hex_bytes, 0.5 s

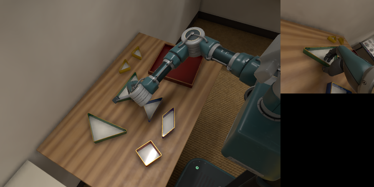R -67 877 618, -3 99 13, -25 -13 96, 21, tips 15 29 125, 23 64 126, 6 65 125, -10 40 66, -22 39 59. Camera 908, -2 81 59, 100 3 0

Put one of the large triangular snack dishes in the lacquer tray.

800800800800800800FAE7F68788018017838027FF785800800800800800800800
